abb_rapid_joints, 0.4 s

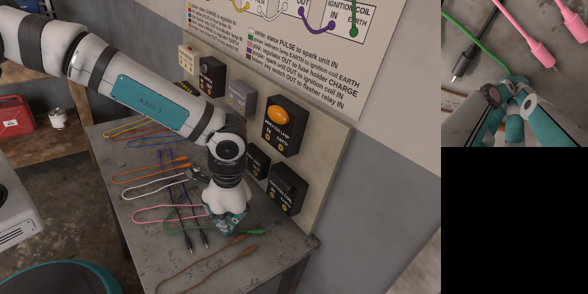R joints 47 29 91 1 57 -6, 467 -428 20, 4 -3 -100, 75 -66 5, 1, tips 0 -8 150, 8 -2 151, 6 8 152, -4 7 151, -8 -2 151. Torso joints 482. Base. Camera 145 -693 553, 59 55 -59, 71 -70 5
MoveAbsJ [46.6,29.1,90.7,0.5,57.0,-5.6], vmax, fine, tool0;
g_MoveTo 1.4;
Set_thumb [0.0,-8.1,150.0];
Set_index [7.6,-1.6,150.7];
Set_middle [6.0,8.3,151.8];
Set_ring [-4.1,6.7,150.7];
Set_little [-8.3,-2.5,151.2];
Set_torso [482.5];
Set_base [0.0,0.0,0.0];

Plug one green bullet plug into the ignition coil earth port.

MoveAbsJ [46.6,28.0,89.9,0.4,59.1,-5.6], vmax, fine, tool0;
g_MoveTo 38.1;
Set_thumb [0.0,-28.2,148.0];
Set_index [27.8,-8.9,147.9];
Set_middle [16.4,22.6,146.9];
Set_ring [-17.1,23.8,147.8];
Set_little [-27.2,-8.5,147.1];
